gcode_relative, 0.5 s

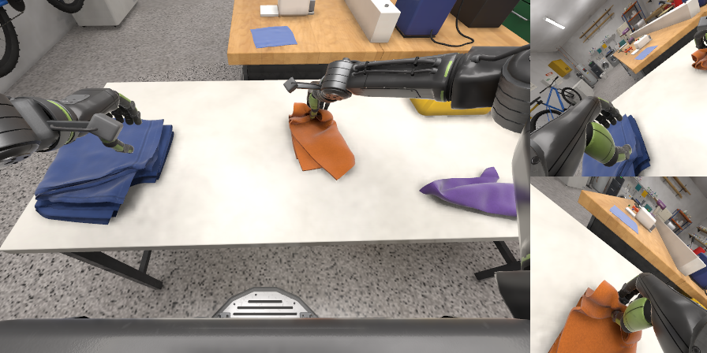R 655 -144 49, 9 0 -100, 100 0 9, 6, tips 13 38 124, 21 59 126, 4 59 125, -13 54 122, -28 55 109. L 414 263 196, 29 -1 -96, -96 0 -29, 46, tips 15 -17 124, 21 -77 126, 4 -77 125, -13 -78 121, -27 -79 110. Base. Head 0 55. Camera 94 1 508, 57 0 -82, 0 -100 0

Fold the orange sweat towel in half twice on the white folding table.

T1 G91 G1 X15.0 Y0.0 Z-4.1 A0.4 B1.6 C-0.2 S27.3
T1 M100 (thumb) -1.6 -32.7 6.4
T1 M100 (index) 0.8 23.6 3.7
T1 M100 (middle) 0.3 18.7 1.8
T1 M100 (ring) 0.6 16.8 -0.1
T1 M100 (little) -0.1 17.5 0.0
T2 G91 G1 X0.0 Y0.0 Z0.0 A0.0 B0.0 C0.0 S45.9
